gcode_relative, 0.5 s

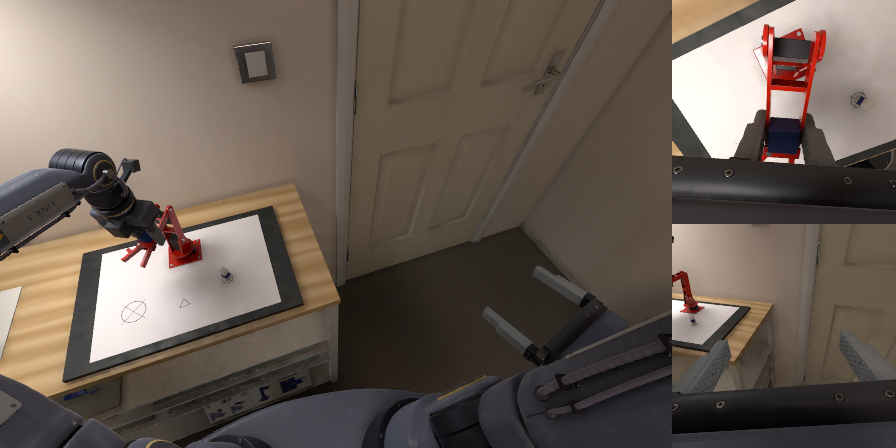R 231 -336 273, 90 39 -19, 41 -91 9, 110. L 546 319 157, 11 -4 -99, -31 -95 1, 32. Base. Camera 47 -13 738, 62 -11 -77, -17 -98 0

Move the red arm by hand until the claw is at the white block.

T2 G91 G1 X-6.9 Y-19.6 Z-2.0 A-0.8 B-2.2 C19.7 S26.0
